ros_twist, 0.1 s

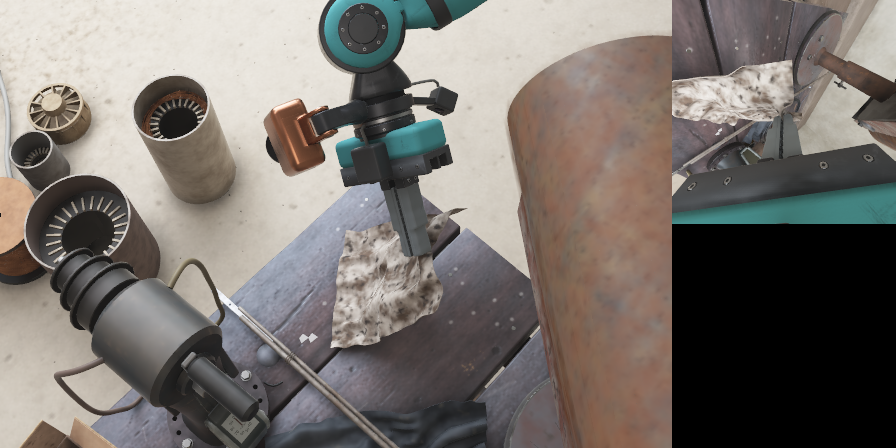R 741 -902 728, 79 22 -57, 22 77 59, 2. Camera 1113 -912 1555, -43 -8 -90, 0 100 -9

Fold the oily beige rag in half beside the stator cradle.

twist: {linear: {x: 0.024, y: 0.059, z: 0.072}, angular: {x: 0.29, y: -0.07, z: -0.33}}
gripper: {position: 0.003}
